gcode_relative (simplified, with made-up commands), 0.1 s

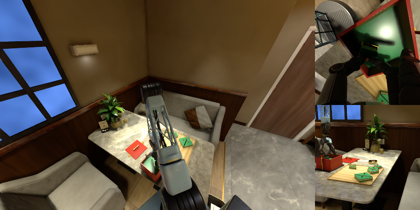R 451 -177 162, -8 -2 -100, 96 -25 -8, 8, tips 0 -18 175, 30 103 174, 0 13 177, -30 100 175. Base. Camera 12 149 1172, 67 -50 -55, -60 -80 0

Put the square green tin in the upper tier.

G91 G1 X0.0 Y0.0 Z0.0 A0.0 B0.0 C0.0 S0.0
